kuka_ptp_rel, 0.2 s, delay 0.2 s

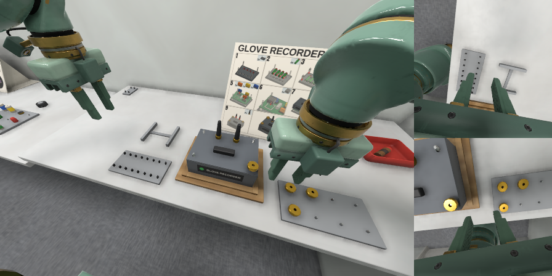R joints 126 31 -85 122 -108 115 49, 418 -90 936, 1 1 -100, 10 -99 0, 37. L joints 149 71 -103 114 164 -136 7, 449 352 992, 0 0 -100, 100 0 0, 32. Torso joints 151. Base. Camera 237 22 1183, 68 19 -70, 27 -96 0

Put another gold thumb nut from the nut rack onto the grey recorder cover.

R: PTP_REL {A1 0.73, A2 2.20, A3 -0.41, A4 1.84, A5 0.67, A6 -0.39, A7 -7.96}
